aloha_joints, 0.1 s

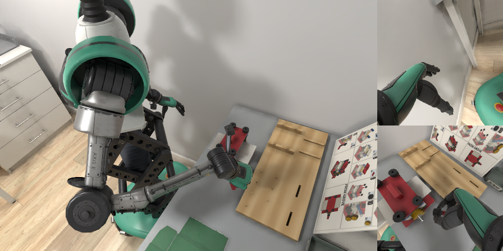R joints -33 38 22 126 54 -70 38, 311 -308 871, -16 52 -84, 88 -31 -36, 7, tips 15 30 124, 16 60 125, 7 45 63, -10 43 56, -22 42 51. L joints -49 10 1 111 2 -22 8, 185 246 666, 0 0 -100, -100 0 0, 96, tips 15 12 123, 21 -106 124, 4 -106 125, -13 -107 122, -28 -104 102. Torso joints 334. Base. Camera 126 -722 1579, 10 69 -72, 97 -24 -9
[-0.862, 0.182, 0.011, 1.935, 0.037, -0.382, 0.145, 1.00, 0.015, 0.012, 0.123, 0.021, -0.106, 0.124, 0.004, -0.106, 0.125, -0.013, -0.107, 0.122, -0.028, -0.104, 0.102, -0.576, 0.656, 0.380, 2.200, 0.935, -1.219, 0.659, 0.08, 0.015, 0.030, 0.124, 0.016, 0.060, 0.125, 0.007, 0.045, 0.063, -0.010, 0.043, 0.056, -0.022, 0.042, 0.051, 0.334, 0.000, 0.000, 0.000]

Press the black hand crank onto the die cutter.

[-0.862, 0.182, 0.011, 1.935, 0.037, -0.382, 0.145, 1.00, 0.015, 0.012, 0.123, 0.021, -0.106, 0.124, 0.004, -0.106, 0.125, -0.013, -0.107, 0.122, -0.028, -0.104, 0.102, -0.716, 0.430, 0.497, 2.255, 0.982, -1.136, 0.771, 0.00, 0.017, 0.049, 0.118, 0.019, 0.041, 0.118, 0.007, 0.045, 0.062, -0.010, 0.043, 0.056, -0.021, 0.041, 0.051, 0.334, 0.000, 0.000, 0.000]
